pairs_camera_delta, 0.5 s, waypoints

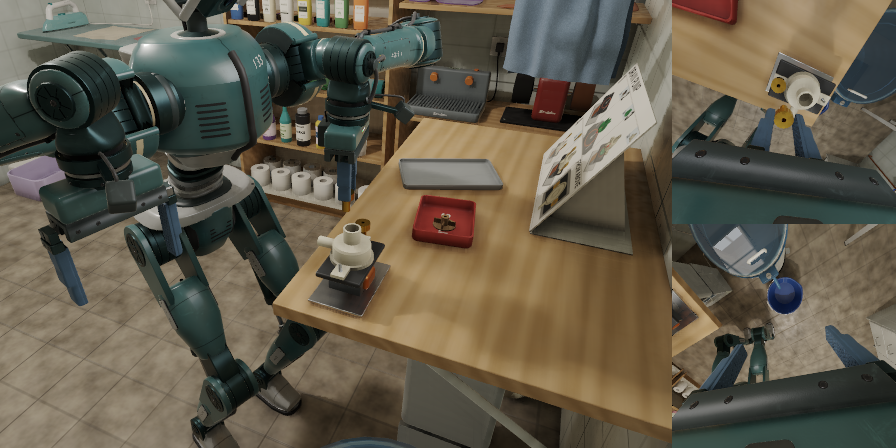R -243 50 562, 0 84 54, -65 41 -64, 110. L 18 -59 799, 0 83 55, -25 54 -81, 26. Base. Camera 560, 0 -84 -54

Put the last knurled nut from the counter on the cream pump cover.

R: position x=+0 y=+0 z=+0 | L: position x=-9 y=+67 z=-53 rotation rx=-0.7 ry=-40.1 rz=-26.5 grip=-11 | base forward=+0 left=+0 turn_left=+0.0
